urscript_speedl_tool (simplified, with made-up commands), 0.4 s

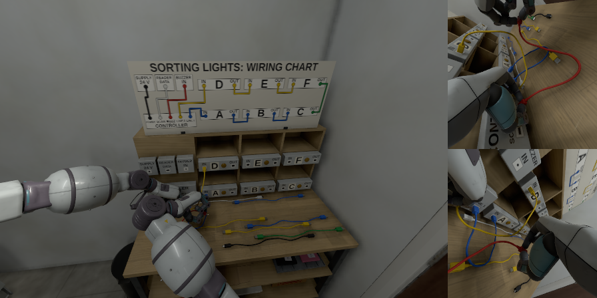R -82 581 479, 50 86 8, 49 -35 80, 0, tips 24 47 133, 27 76 135, 9 55 82. L -265 652 620, -7 92 39, -98 -1 -17, 0, tips 24 -43 134, 27 -71 135, 9 -55 82. Base. Head 0 29. Camera 696, 0 48 88, 100 0 0

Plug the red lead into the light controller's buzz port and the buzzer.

right: speedl(in_tool([0.000, 0.000, 0.000, 0.00, 0.00, 0.00]), a=5)
right: rq_move(254)
right: set_thumb([0.000, 0.000, 0.000])
right: set_index([0.000, 0.000, 0.000])
right: set_middle([0.000, 0.000, 0.000])
left: speedl(in_tool([-0.001, 0.001, 0.000, 0.05, 0.01, -0.03]), a=5)
left: rq_move(254)
left: set_thumb([0.000, 0.000, 0.000])
left: set_index([0.000, 0.000, 0.000])
left: set_middle([0.000, 0.000, 0.000])
set_base([0.000, 0.000, 0.000])
set_head([0.00, 0.00])
